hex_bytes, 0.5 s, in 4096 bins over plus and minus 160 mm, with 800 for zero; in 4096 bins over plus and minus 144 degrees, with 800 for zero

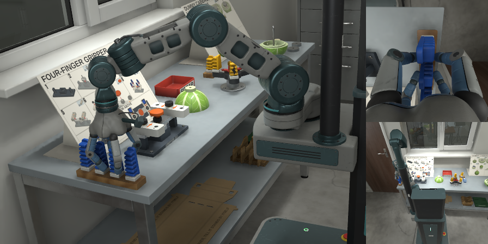R -240 650 1259, 0 100 0, -96 0 -28, 50, tips 0 -34 157, 34 0 158, 0 34 158, -34 0 157. Base. Camera 706, -3 40 92, 100 9 0

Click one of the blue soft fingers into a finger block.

800800800800800800CC280085F80279780080080078B7FF8708007FA800800800
